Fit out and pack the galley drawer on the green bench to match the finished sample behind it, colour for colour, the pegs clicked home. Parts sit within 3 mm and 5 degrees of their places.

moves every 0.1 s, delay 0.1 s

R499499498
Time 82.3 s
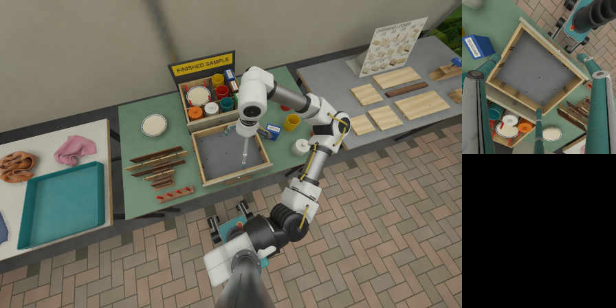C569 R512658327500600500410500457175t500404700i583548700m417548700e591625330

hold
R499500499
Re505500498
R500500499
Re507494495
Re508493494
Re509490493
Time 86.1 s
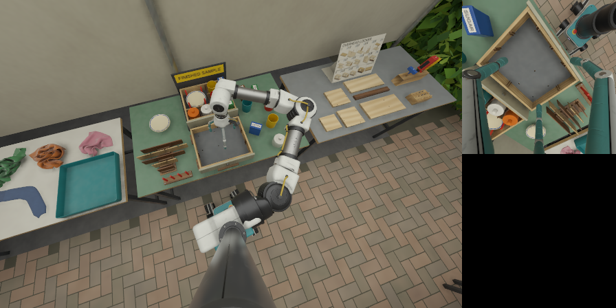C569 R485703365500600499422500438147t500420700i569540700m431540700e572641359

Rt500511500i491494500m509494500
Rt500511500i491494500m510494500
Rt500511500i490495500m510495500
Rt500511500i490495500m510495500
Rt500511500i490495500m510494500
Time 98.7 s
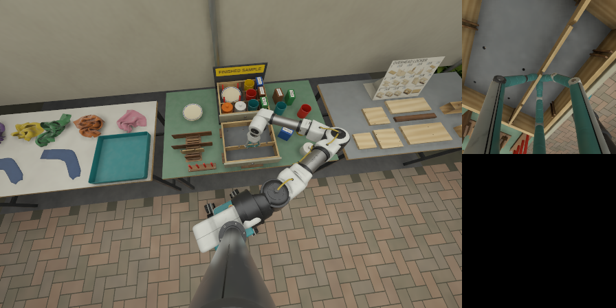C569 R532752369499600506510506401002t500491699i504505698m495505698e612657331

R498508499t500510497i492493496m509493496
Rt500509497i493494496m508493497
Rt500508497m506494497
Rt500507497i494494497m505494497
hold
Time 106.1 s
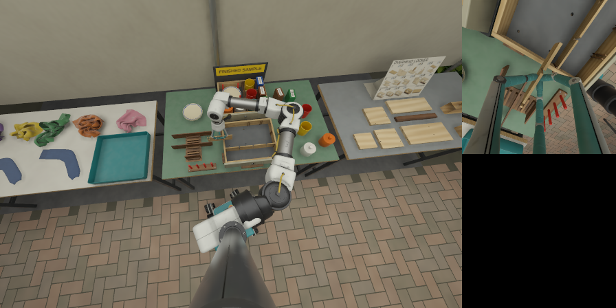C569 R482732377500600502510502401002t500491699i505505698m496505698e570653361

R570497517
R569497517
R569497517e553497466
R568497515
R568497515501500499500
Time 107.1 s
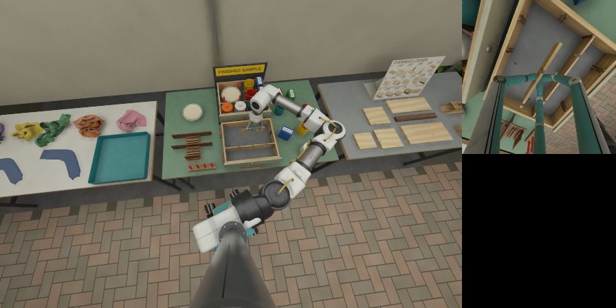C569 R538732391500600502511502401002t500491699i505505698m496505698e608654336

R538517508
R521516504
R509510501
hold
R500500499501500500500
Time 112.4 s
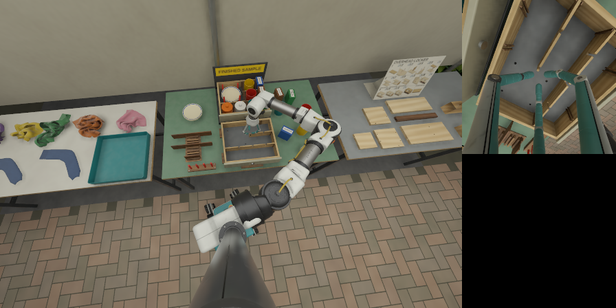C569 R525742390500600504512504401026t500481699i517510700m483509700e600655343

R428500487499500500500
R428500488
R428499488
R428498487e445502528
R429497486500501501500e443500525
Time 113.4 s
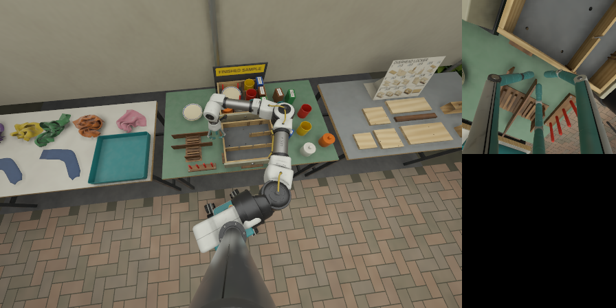C569 R471742382501600502511502401026t500481699i517510700m483509700e559657364

R427500486500501501500
R427500487500501501500
R428501487
R432505487
R439510487
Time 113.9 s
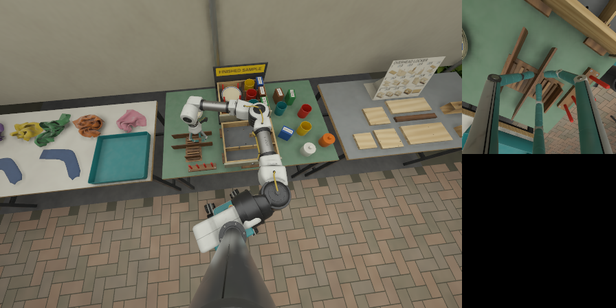C569 R442742377501600500511500401026t500481699i517510700m483509700e531659366

R455516490500500501500
R471519493
R486516497
hold
hold
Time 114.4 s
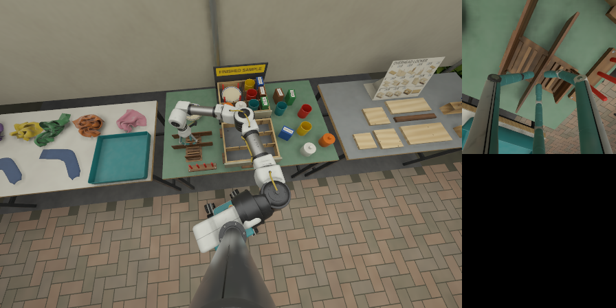C569 R427749375500600500511500401026t500481699i517510700m483509700e515664363

hold
hold
R501506497
R501513496
R502519496
R501520497t500502500i497499500m503499500
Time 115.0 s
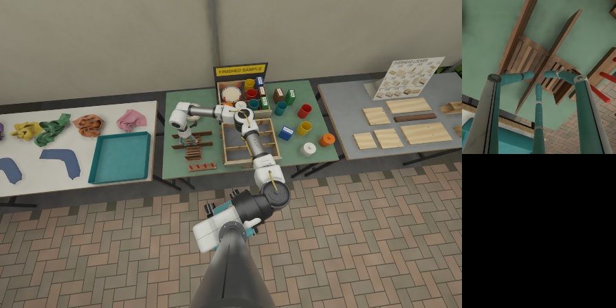C569 R427751374500600500511500401026t500481699i517510700m483509700e515665363

R500515498t500508500i495498500m505498500
R500510498t500505500i496498500m505498500
Rt500505500i496497500m505497500
Rt500504500i496497500m504497500
Rt500502499i497498499m503498499
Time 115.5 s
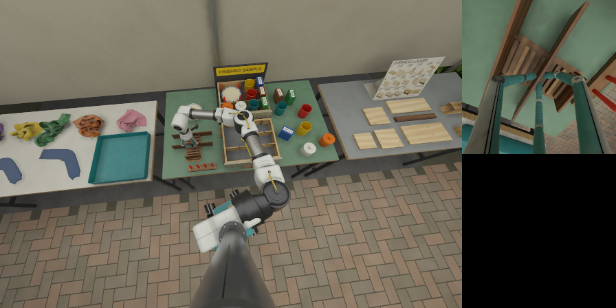C569 R427757374500600500511500401014t500487699i512507700m489507700e515668363

Rt500510497i488493495m512493495
R500494499t500516493i480488490m520488490
R500487499t500519492i481488490m520487490
R500479498t500516494i484489492
R500472498i484489492
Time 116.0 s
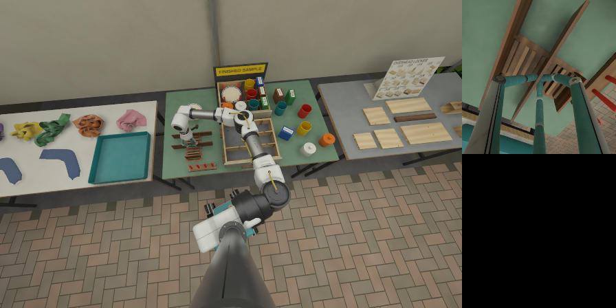C569 R428756374500600500511500401001t500491698i505505697m496505697e515668363

R500463498t500516494i483488492e501479503
R499454499
R500451499
R500455498t500515494i484489492m516488492
R500469498
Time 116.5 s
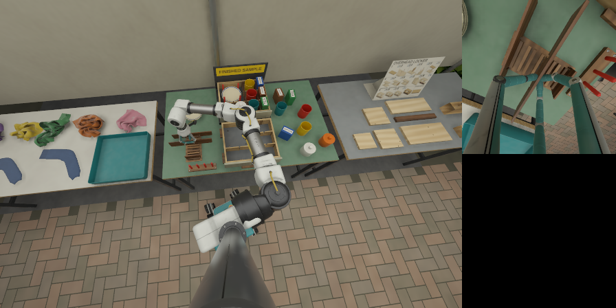C569 R427742374500600500511500401001t500491698i504505697m496505697e516659364

R499482498
hold
hold
R500499499
hold
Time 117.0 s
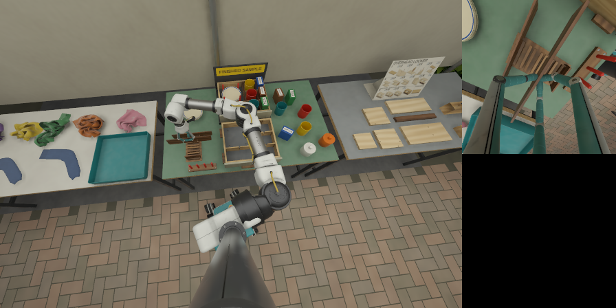C569 R428734374500600500511500401001t500491698i504505697m496505697e516656364

hold
hold
R500499499
hold
R500499499
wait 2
R504488499500494500500
R511476500500487500500
R527469502500480500500
R544471503500476500500
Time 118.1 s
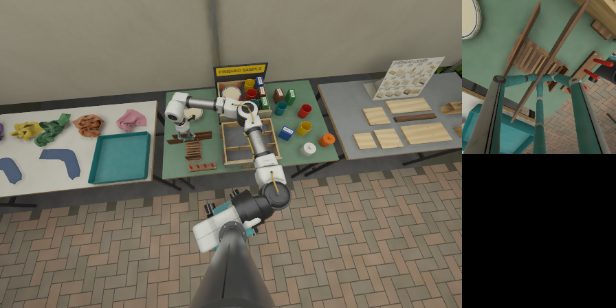C569 R430730374500600500518500402001t500491698i504505697m496505697e518654364

R558479504500475500500
R565487504500476501500
R569494504500476500500
R570497503500476500500
R571498503500476500500
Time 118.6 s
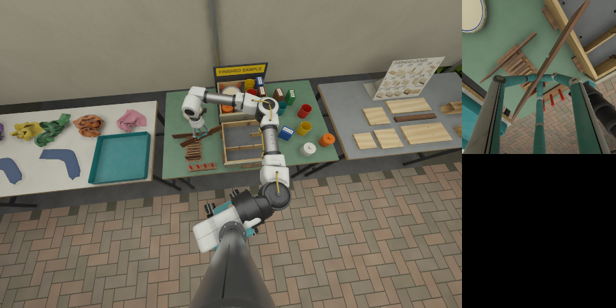C569 R456724376498600501553501415001t500491698i504505697m496505697e545651366

R571499502500476500500
R571499503500476500500
R571499504500476500500
R571499505500476500500e565501477
R571500505500476500500e563500473
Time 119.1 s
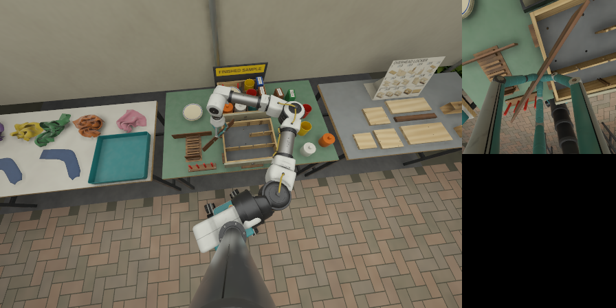C569 R482724378497600501576502435001t500491698i504505697m496505697e568652362

R570500505500476500500e563500469
R570499505500476500500e560502466
R571500504500476500500e557501463
R571500503500476500500
R570504503501476500500
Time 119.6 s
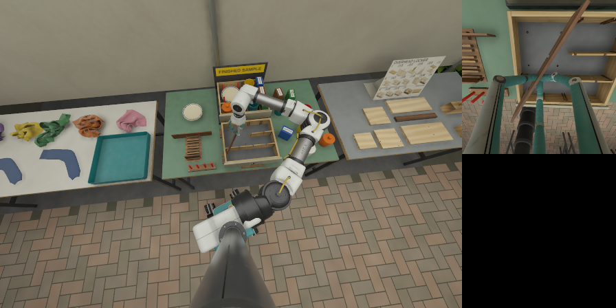C569 R510724380497600500593503464001t500491698i504505697m496505697e592652349

R567509503501475500500
R558521503501473500500
R546531502501473500500
R529535501500477500500
R515531499501484500500
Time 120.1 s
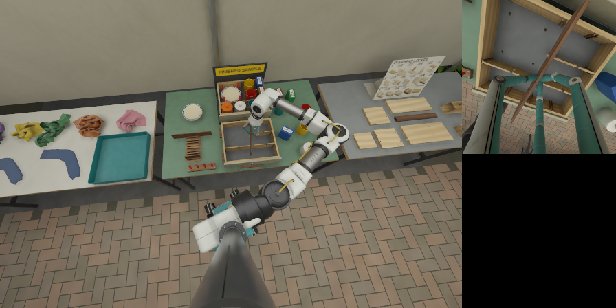C569 R534732382496600500600504499001t500491698i504505697m496505697e609654334

R505520499501491500500
hold
hold
hold
hold
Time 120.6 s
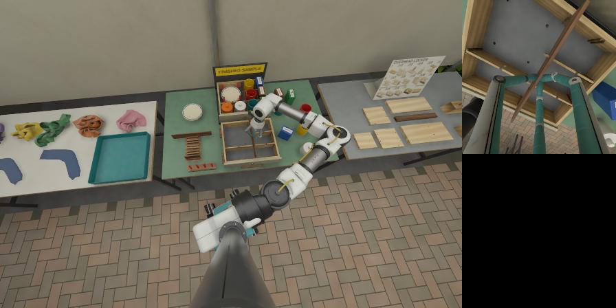C569 R536739382496600500599504510001t500491698i504505697m496505697e611655331

hold
hold
hold
R498498498
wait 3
R500498499
hold
hold
R500500499499499500500
R501502499
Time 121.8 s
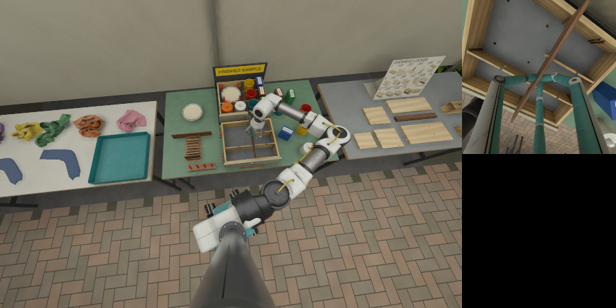C569 R536739382496600500599504510001t500491698i504505697m496505697e611655331

R501505499
R501506500
R500507499
R500507499
R500507496
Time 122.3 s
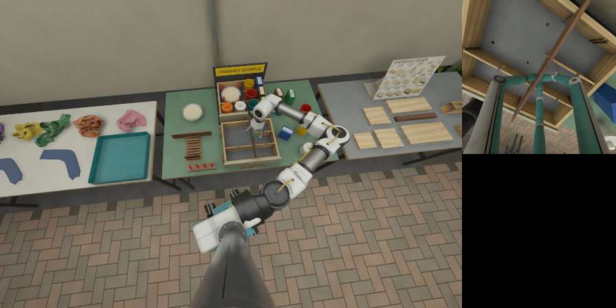C569 R536741382496600499599504511001t500491698i504505697m496505697e611656332

R501507495
R500505499
R499503504
R498505505
R498508503i485489492m515489492
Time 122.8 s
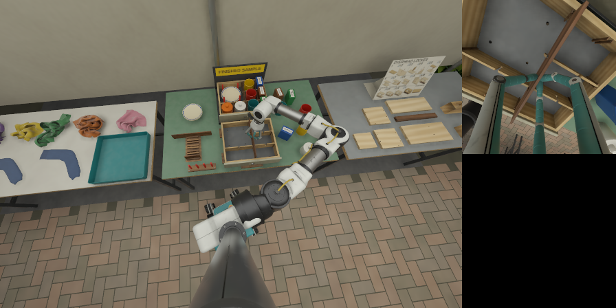C569 R537744382496600499599504510001t500491698i504505697m496504697e611656332

R500507497
R501505494
R501504494
R500504495
R500503500
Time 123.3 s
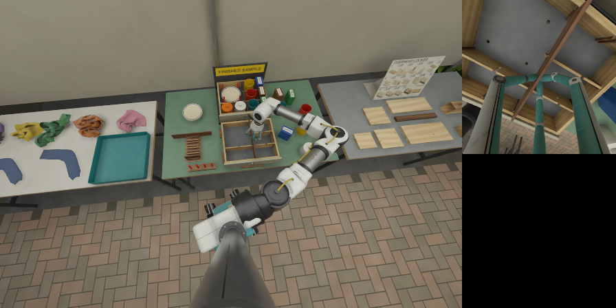C569 R537747382496600499599504511001t500491698i504504697m496505697e611657332

R499502504
R499503504i484489492m516488492
R499504502t500516494
R500505497
R501505493m517488491
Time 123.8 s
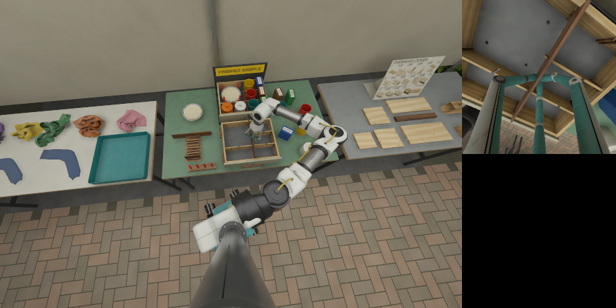C569 R536749383496600499599504511001t500491698i504505697m496504697e610657333

R501508493
R501510495
R500514497
R500517500t500517493i482488491m517487491
R500516501m518487491
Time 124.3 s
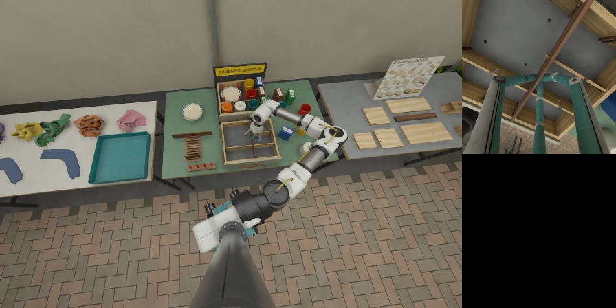C569 R537751382496600499599504510001t500491698i504505697m497505697e611658333

R501513501i482487491
Rt500519492i480486489m521485489
R501507500t500521492i478485488m523484488
Rt500522491i476484487m524483486
Rt500523490i475483486m526482485
hold
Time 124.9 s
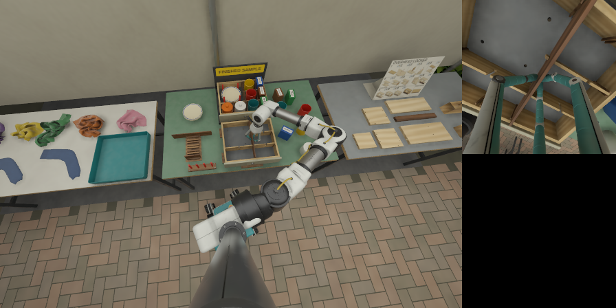C569 R537753383496600499599504510001t500492697i504505696m497505697e610658334

Rt500524491i474483486
R500503499m527482485
R499498499
R499495499498499500500t500524490
R498492499496499499500i475483486m526482485
R498491499495499498500t500523491m525483486
R498492499t500522491i476484487e495496506
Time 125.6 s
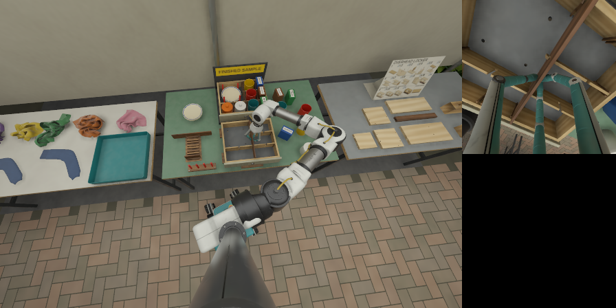C569 R537752382496600496599504511001t500492697i504505697m497505697e610658334

R499493498m524483486
R499494496t500521492i478484488m523484487
R499496495t500520492i479485488m522485488
R499498495i479486489m521485489
R499499497t500518493i480487490m519486490
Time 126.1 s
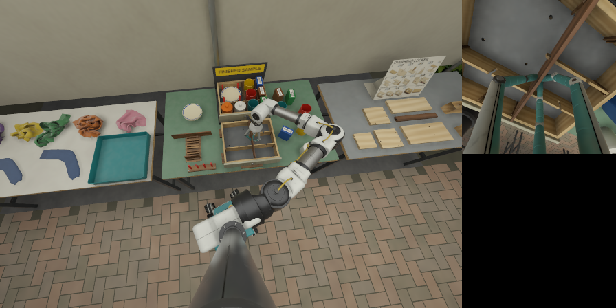C569 R536752381497600494599503511001t500491698i504505697m497505697e608657334

R499500501i481487490m518487490
R498500503t500517494i482488491m517487491
R498502503t500516494i483488491
R499502500m516488491
R500503496t500515494i485488492
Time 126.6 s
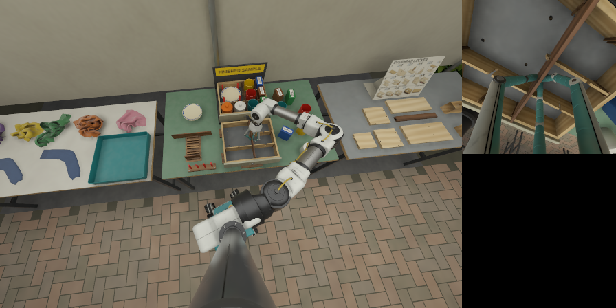C569 R536753382498600494599503511001t500492698i504505697m496505698e607658336

R500504494t500514495m516488492
R500506494t500515495
R500507497t500516494i484488491m517487491
R500507501
R500509502
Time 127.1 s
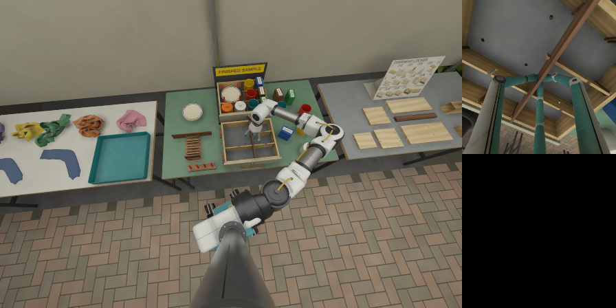C569 R536753382497600494599503511001t500492698i504505697m496505697e608658336

R500512502t500517493i482486491m519486490
R500515500t500518493i481485490m521485489
R500516498t500519492i480485489m522484488
R501516497t500520492i479484489m523484487
R501515496
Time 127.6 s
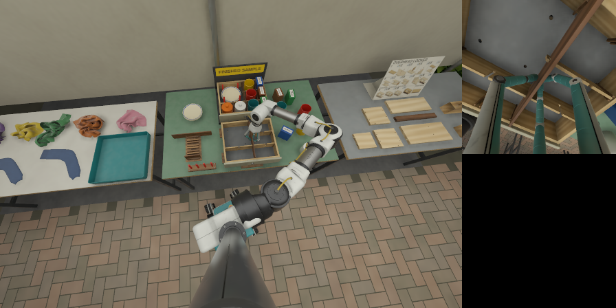C569 R536756383497600494599504511001t500493697i503506696m496506697e607659337

R501514496t500520492i477483488m524482487
Ri477483487m525482486
Rt500521491
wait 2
R501503497t500522491i475482486m526481485
R501499498t500517493i481486490m520485489
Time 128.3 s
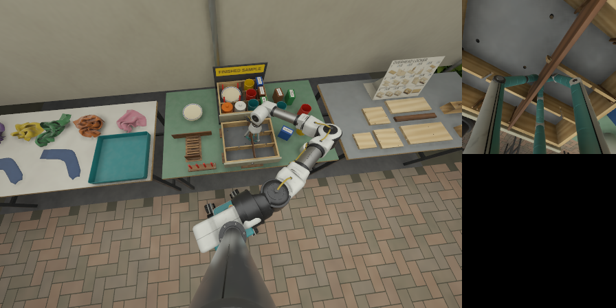C569 R536757383497600495599504511001t500493697i503506696m497506697e607659337

R500498498t500506498i493495497m507495497
Rt500499500i500501500m500501500
R500499497t500499500i501501500m499501500
Rt500499500i501501500m499501500
Rt500499500i501500500m499500500
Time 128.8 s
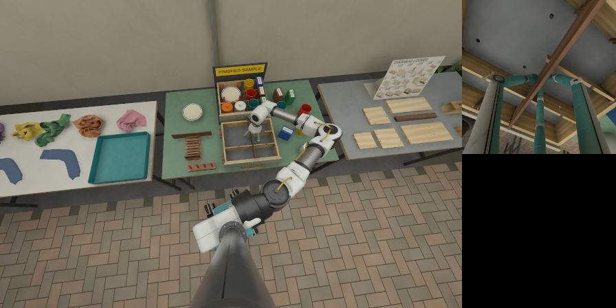C569 R536757382497600494599503511006t500490697i505508697m494507698e607659336

Rt500498500i501500500m499500500
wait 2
Ri503501500m496501500
Rt500497501i506501501m494501501
R500497499t500496502i506501502m494501501
R500494498t500496502i505500502m496501501
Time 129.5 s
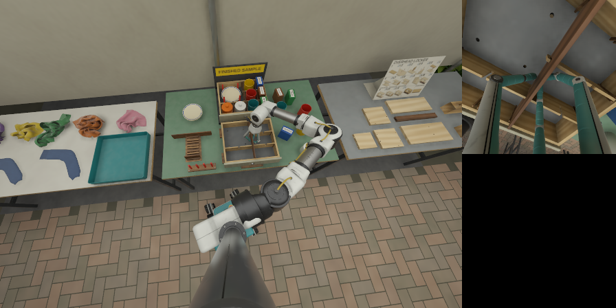C569 R536757382497600494599503511014t500486698i511508698m489508698e607659336

R499487498503500501500i503500501m497500501
R499480497506500501500
R499477497508500501500t500499500
R500478497508500501500
R500485497
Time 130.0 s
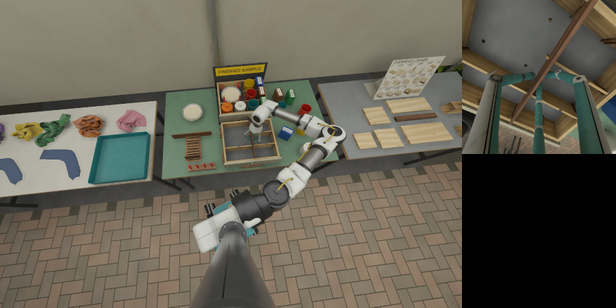C569 R536751382496600500599503512021t500483699i514509699m485508699e609658334

R500491498503500500500
hold
Rt500502500i498499500m502499500
Rt500504500i496498500m504498500
Rt500504500m504498500
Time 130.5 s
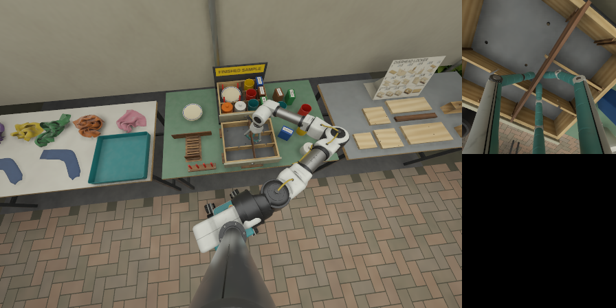C569 R536749382496600504599503512019t500484699i513508699m486508699e611657331

Rt500504500i496498500m504498500
Rt500501500i500499500m501499500
Rt500507498i491494497m509494497
Rt500515494i481488491m520488491
Rt500522491i473484486m527484486
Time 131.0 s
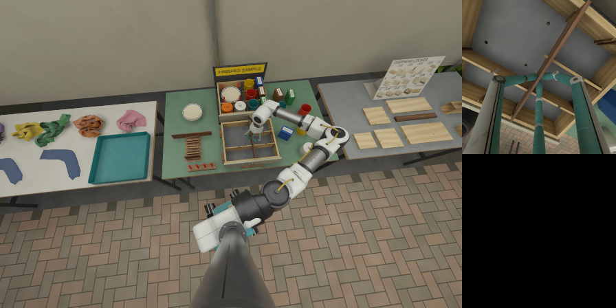C569 R536749382496600503599503512003t500490698i505505698m495505698e611657331

Rt500520492i481486490m520486489
Rt500519493i483486492m518486491
Rt500517493i484487492m517486491
Rt500516494i485487492m516486492
Rt500515494i486487492m514487492
R499497499499500500500i487487494m513487493
R499495500497500500500t500514495i488487494
R499494500496500500500m512487493
R499493501495500500500i489488494
R499492500t500514495i490488494m511488494
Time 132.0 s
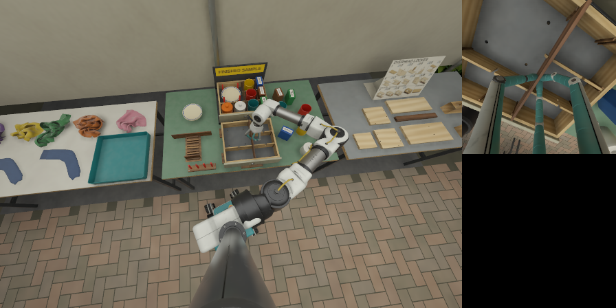C569 R536748381496600501599503511002t500490698i504504698m495504698e610657332

R499491500t500513495i492489495m509488495
Ri493489495m508489495
Rt500512496i494490496m507489496
Ri495490497m506490496
Rt500511496i496490497
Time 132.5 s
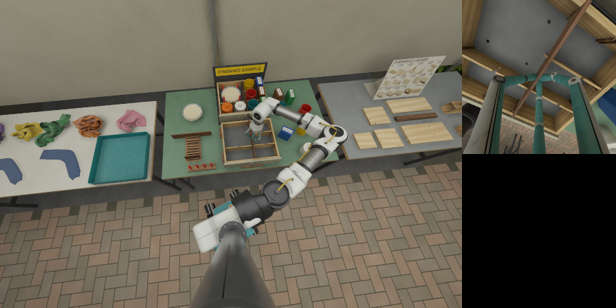C569 R536747381496600498599504511002t500490699i504504698m495504698e609657333

Ri497491497m505491496
Rt500510496i499492497m503491497
R499497499t500509497i500493498m502492498
R499499500500500499500
R499500501499500499500t500512496i498492498m504491497
R498500502t500511496
R499498502t500510496i499492498m503491497
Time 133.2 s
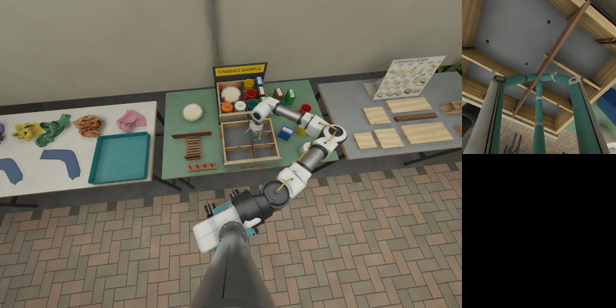C569 R536747382497600497599503511003t500490699i505504698m495504699e609657333

R499497501499500500500
R499496501
R499496500t500513495i497491498m505490496
R500497499t500517493i496489496m508489495
Ri495489497m508488495
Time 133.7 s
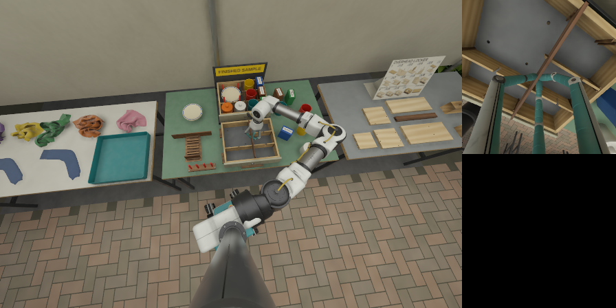C569 R536746383497600496599503511002t500489699i505503698m494503698e609657334

Rt500514495i495488496
Rt500515494i494488495m509487494
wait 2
R499499497t500519493i493486495m511486494
R499499496t500521492i491485494m512485493
R499499495t500519492
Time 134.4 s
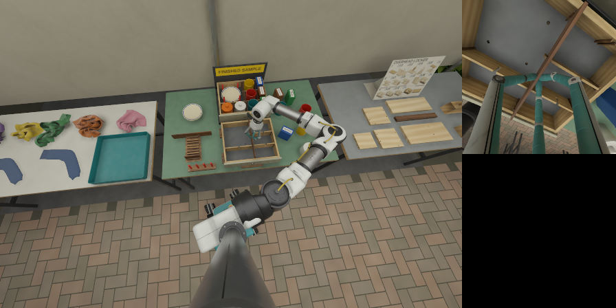C569 R536746383497600496599503511002t500489698i505503697m495503698e609657334

R499499495i492485494m510485493
R499501496t500518493i493486495
R499502497
R499502497t500519492i492485494
hold
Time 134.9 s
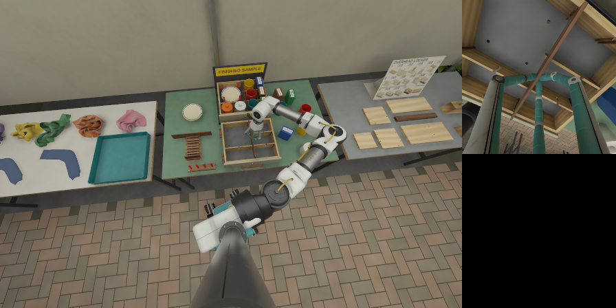C569 R536747382497600496599503511002t500489698i505503698m496502698e609657334

hold
Rt500521492i491484494m510484493
Rt500522491i490483493m511483492
hold
R499500498
R499500500499500502500
R499500502
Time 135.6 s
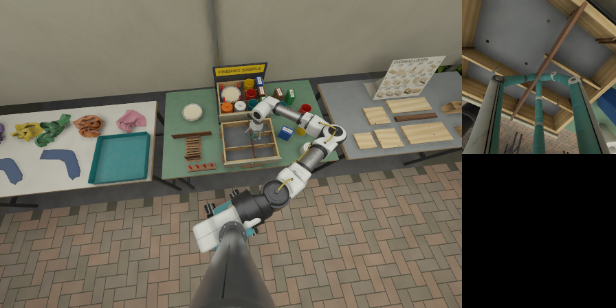C569 R536747382497600496599503511001t500489698i505502697m495502698e609657334

R499500504
R498501504
R498504503
R498504502i492483494m511482492
hold
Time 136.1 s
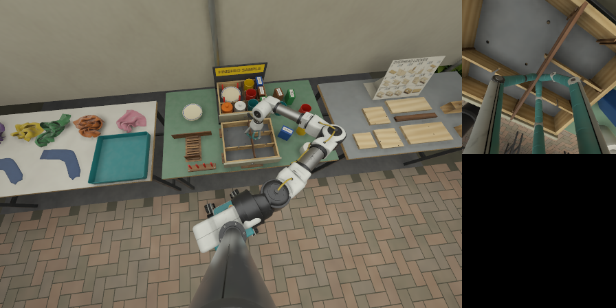C569 R536748383496600495599505511001t500489698i504502697m495502698e609657335

R498501502
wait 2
R498502501
R498503500i494484494m512483492
R499504497
R499504494
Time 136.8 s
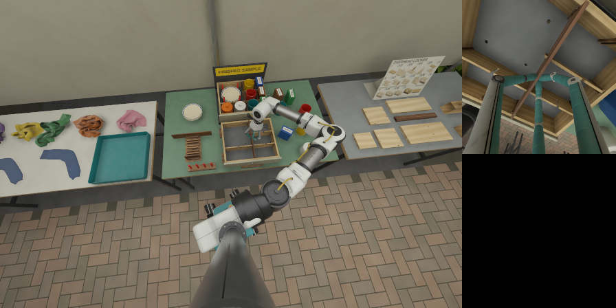C569 R536749383496600495599505511001t500489698i504502697m495502698e608658335

R499505493
R499506494i492483494m511482492
R499507497
R499509499500500500500
R498509500
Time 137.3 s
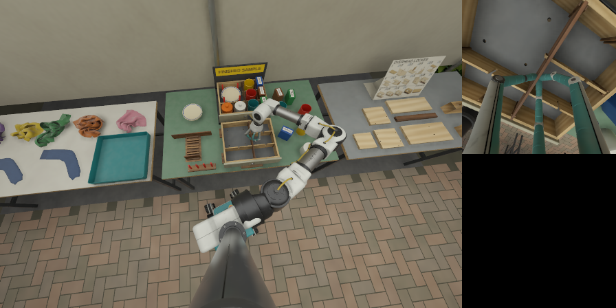C569 R536751382495600496599505511001t500489698i505502698m496502698e609658333

R498507499
hold
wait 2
Rt500511496i496492497m505491497
Rt500499500i500500501m500500501
R499498499i501500500m499500500
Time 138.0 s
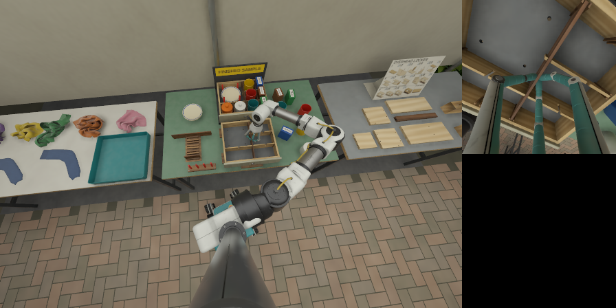C569 R536754382496600496599505511001t500489698i505503698m495502698e608659334

R499495499t500498500i502500500m499500500
R498484499500502500500t500498500i502500499m498500499
R495473498500505500500t500501500i500499500m500499500
R483467499500512499500t500495500i506502500m494502500e494492507
R468470501500519498500t500495501i509504501m490504501
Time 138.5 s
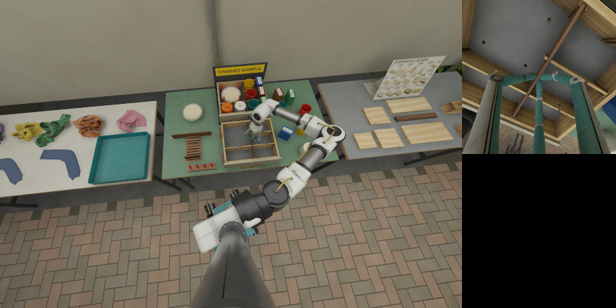C569 R535749382495600496600505508007t500487698i507504698m493504698e609657334

R451478505500523498500m491505501
R439487507499524498500i504503501
R432493507500525499500t500499500
R429497507500525499500
R428499506500526498500i501501500
